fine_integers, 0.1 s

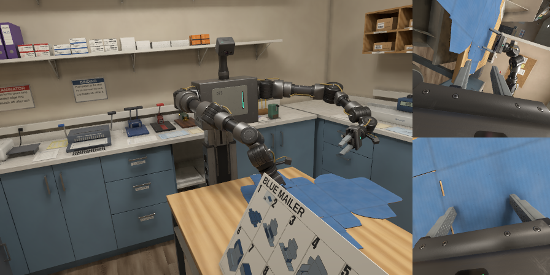R 727 -27 18, 7 46 -88, 99 -15 0, 110. L 620 351 117, 24 -91 -34, 12 -32 94, 40. Base. Camera 1622 -594 594, -92 27 -29, 30 95 -8
72673,-2730,1824,-21031,-18132,-5209,10969,61983,35103,11666,19012,2783,1536,4001,0,0,0

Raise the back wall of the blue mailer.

72499,-2623,1244,-21075,-18093,-5226,11000,61982,35120,11660,19012,2782,1535,4001,-1,0,2
